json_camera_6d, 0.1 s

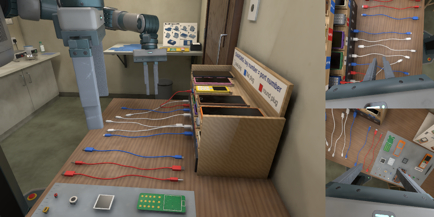R -123 -9 382, 0 89 45, 18 44 -88, 128. L -44 -68 800, 5 99 17, -99 7 -10, 22. Camera 416, 0 -89 -45
{"right": {"position": [-0.123, -0.009, 0.382], "rotation": [0.984, -0.082, 0.161, 0.181, 0.444, -0.878], "gripper": 0.128}, "left": {"position": [-0.044, -0.068, 0.800], "rotation": [0.110, 0.159, -0.981, -0.993, 0.065, -0.101], "gripper": 0.022}}

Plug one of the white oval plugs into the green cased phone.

{"right": {"position": [-0.123, -0.009, 0.382], "rotation": [0.984, -0.083, 0.160, 0.181, 0.443, -0.878], "gripper": 0.128}, "left": {"position": [-0.063, -0.064, 0.799], "rotation": [-0.100, 0.179, -0.979, -0.995, -0.027, 0.097], "gripper": 0.022}}
